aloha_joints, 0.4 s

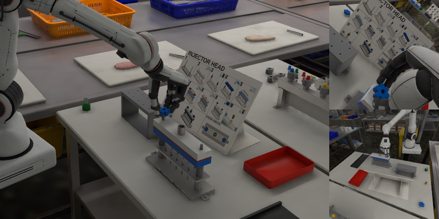R joints 46 4 113 26 51 -86, 503 -298 1058, -1 1 -100, 100 2 -1, 32, tips 22 38 176, 34 90 178, 10 91 178, -14 61 79, -31 59 72. Torso joints 531. Base. Camera -518 -1332 1811, 62 63 -46, 72 -69 4
[0.805, 0.074, 1.969, 0.462, 0.891, -1.493, 0.23, 0.022, 0.038, 0.176, 0.034, 0.090, 0.178, 0.010, 0.091, 0.178, -0.014, 0.061, 0.079, -0.031, 0.059, 0.072, 0.531, 0.000, 0.000, 0.000]

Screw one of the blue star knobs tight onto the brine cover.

[0.767, 0.019, 2.034, 0.419, 0.724, -1.181, 0.12, 0.023, 0.051, 0.173, 0.033, 0.083, 0.176, 0.009, 0.087, 0.176, -0.015, 0.062, 0.079, -0.031, 0.059, 0.072, 0.531, 0.000, 0.000, 0.000]
